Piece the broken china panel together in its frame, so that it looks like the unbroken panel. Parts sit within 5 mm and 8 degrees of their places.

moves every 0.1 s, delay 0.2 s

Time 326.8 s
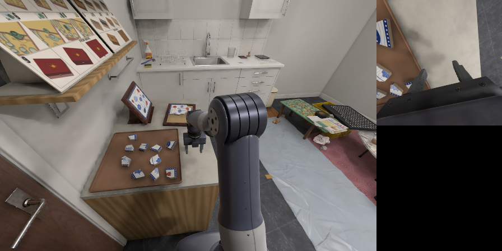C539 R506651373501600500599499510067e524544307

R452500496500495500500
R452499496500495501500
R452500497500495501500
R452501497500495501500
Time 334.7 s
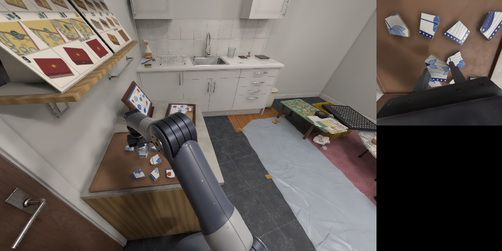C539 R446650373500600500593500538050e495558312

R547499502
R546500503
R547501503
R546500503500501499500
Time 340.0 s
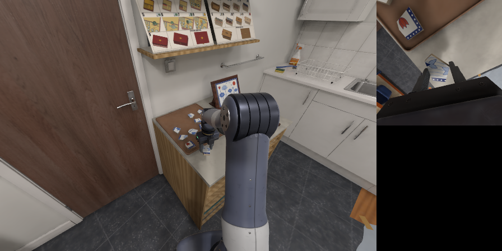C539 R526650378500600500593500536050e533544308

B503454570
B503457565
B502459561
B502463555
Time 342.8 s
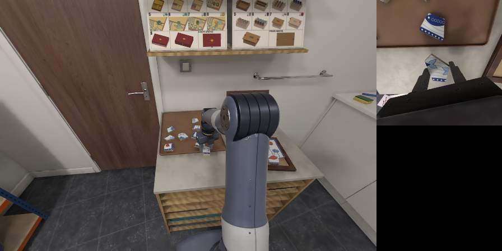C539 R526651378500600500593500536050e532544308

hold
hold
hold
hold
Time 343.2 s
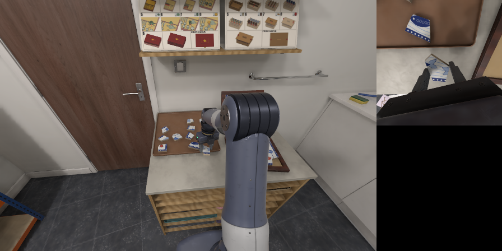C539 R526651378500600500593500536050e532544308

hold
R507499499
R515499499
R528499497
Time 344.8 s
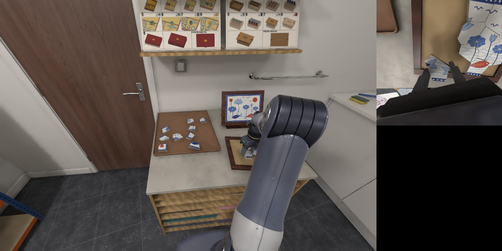C539 R587653372500600500593500536050e558547308

R526509497
R516509497
R509509498
R504506498
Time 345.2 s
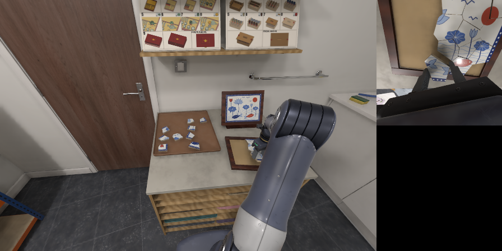C539 R599657371500600500593500536050e565550310

R502504499
hold
hold
hold
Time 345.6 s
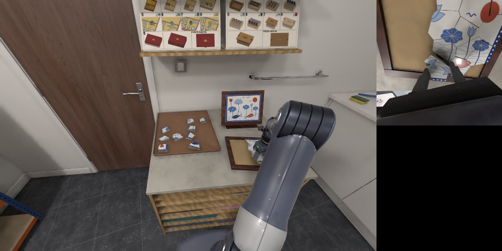C539 R601659370500600500593500536050e566551311

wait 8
R499499499
hold
hold
hold
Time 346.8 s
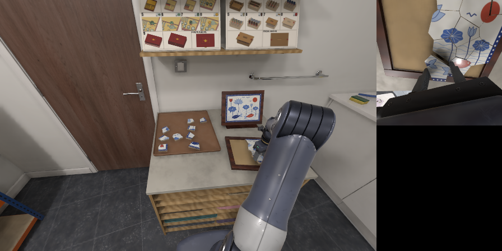C539 R600659370500600500593500536050e566551311

R499499500
R498500500
R498501500
R499502499
R499503499
R500503500
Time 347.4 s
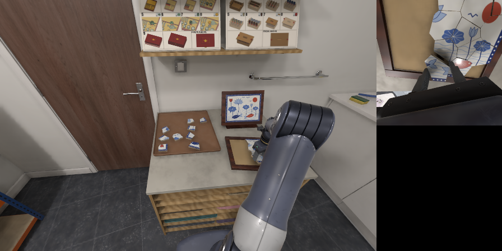C539 R600660371500600500593500536050e566551311

R500503500
R501503500
R501502500
R502500500
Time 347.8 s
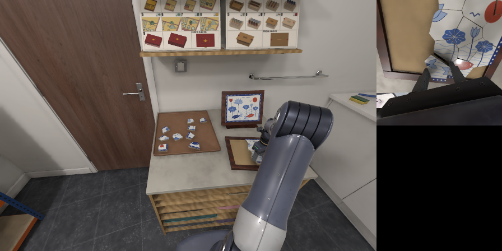C539 R600662371500600500593500536050e566552312

hold
hold
R500499500
hold
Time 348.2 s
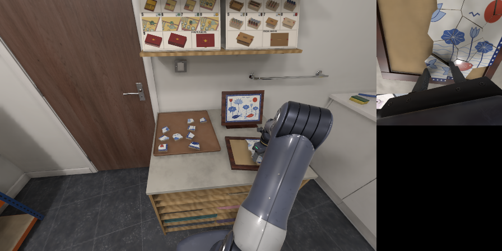C539 R601662371500600500593500536050e566552312

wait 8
R500500499500501500514
R500500499500501500509
R500499499500500500500
hold
hold
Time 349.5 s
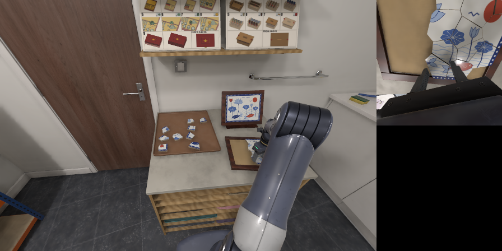C539 R601662371500600500594500535059e567553312

R500497500
R500494500
R500490499
R500487498
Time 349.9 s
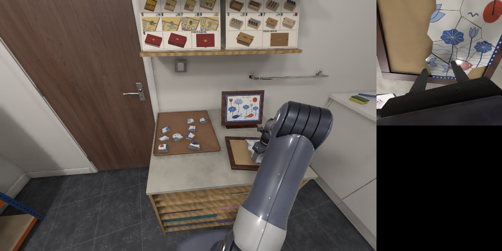C539 R601661371500600500593500536059e566552312

R500485498
R499488499
R499492500
R500496501
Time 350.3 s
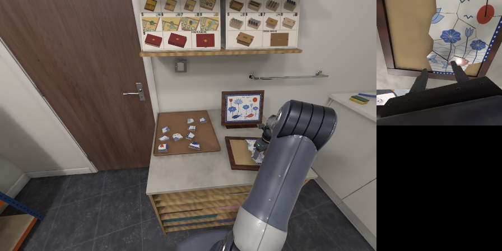C539 R601655371500600500593500536059e565550310

hold
hold
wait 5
R499498500500500500511
R498497500500499500500
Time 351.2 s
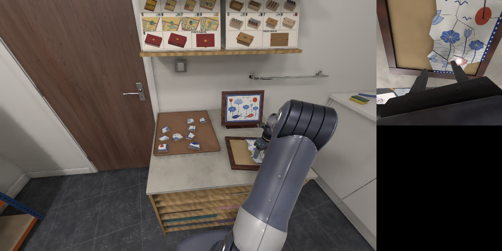C539 R601655371500600500593500536059e565550310

R494495501500498500500
R489494502500496500500
R481494504500494500500
R473495507500492500500
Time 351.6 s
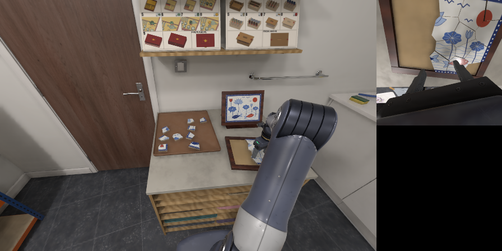C539 R598653372500600500592500539070e563549309

R464494510500489500500
R457494513500487500500
R455495514500486500500
R455498514500485500500
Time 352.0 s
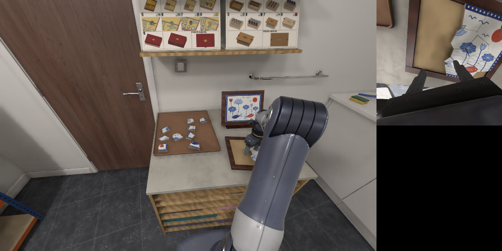C539 R583651376501600500585500553070e556547310

R453500514500485501500
R452501515500486501500
R452500516501485500500
R452500515501485500500
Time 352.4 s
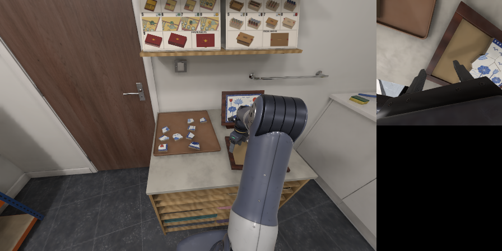C539 R562650383501600499571500570070e548547313

R452500514500486501500
R453501515500486501500
R458500513500487500500
R464500511500489500500
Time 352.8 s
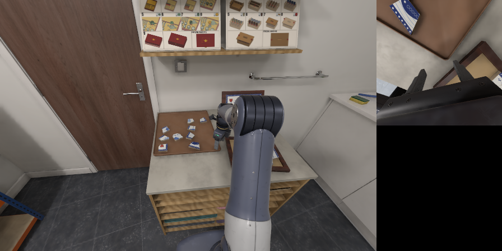C539 R541651390501600500554500584070e539549317

R470499508500491501500
R478498505500493501500
R484498503501494501500
R489499502501496500500
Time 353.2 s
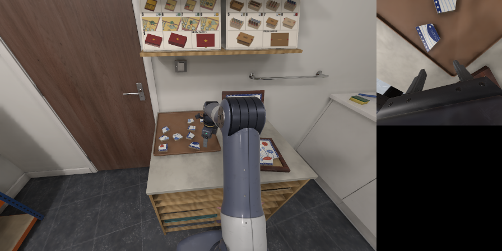C539 R528651394501600500541500591070e533552320

R495500501500498500500
R498500501
hold
hold
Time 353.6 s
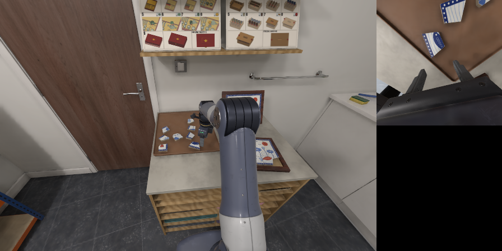C539 R525651395501600500537500593070e531553320

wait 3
R501499499
hold
hold
R501499499
hold
hold
B500506500
B500517500
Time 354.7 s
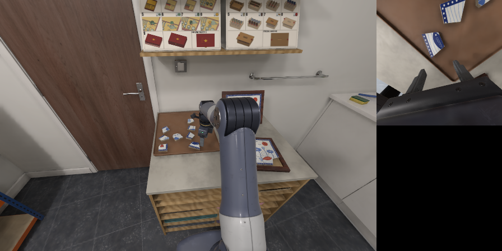C539 R525651395500600500537500593070e531553320

B500529500
B500539500
B500548501
B500555501
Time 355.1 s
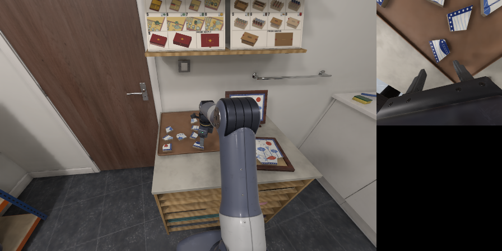C539 R524651395500600500537500593070e531553320

B499560500
B499563500
B500563501
B500562501
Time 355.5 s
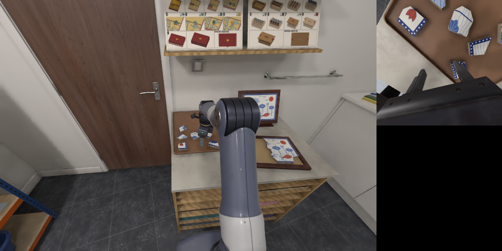C539 R525651395500600500537500593070e531553320

B500560500
B500554500
B500544501
B499536501
